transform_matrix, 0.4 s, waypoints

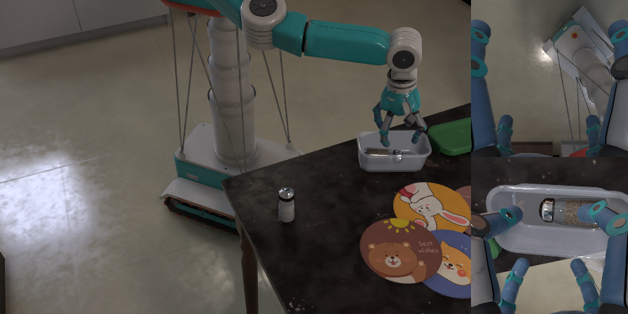R 625 -372 841, 9 4 -99, -94 34 -7, 71, tips 0 -42 123, 43 0 123, 0 43 123, -42 0 123. L 417 -44 1043, 0 0 -100, 0 -100 0, 126, tips 0 73 123, 73 0 123, 0 -73 123, -73 0 123. Camera 723 -1307 1611, -35 64 -68, 90 44 -6
right matrix: -0.334 -0.938 0.094 0.625 -0.940 0.339 0.044 -0.372 -0.073 -0.073 -0.995 0.841; gripper: 0.071; thumb: 0.000 -0.042 0.123; index: 0.043 0.000 0.123; middle: 0.000 0.043 0.123; ring: -0.042 0.000 0.123
left matrix: 1.000 0.001 -0.002 0.417 0.001 -1.000 0.000 -0.044 -0.002 0.000 -1.000 1.043; gripper: 0.126; thumb: 0.000 0.073 0.123; index: 0.073 0.000 0.123; middle: 0.000 -0.073 0.123; ring: -0.073 0.000 0.123

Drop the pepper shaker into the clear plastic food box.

right matrix: -0.340 -0.936 0.092 0.616 -0.938 0.345 0.044 -0.374 -0.073 -0.071 -0.995 0.882; gripper: 0.126; thumb: 0.000 -0.071 0.124; index: 0.072 0.000 0.123; middle: 0.000 0.072 0.123; ring: -0.072 0.000 0.124
left matrix: 1.000 0.001 -0.001 0.416 0.001 -1.000 0.001 -0.044 -0.001 -0.001 -1.000 1.042
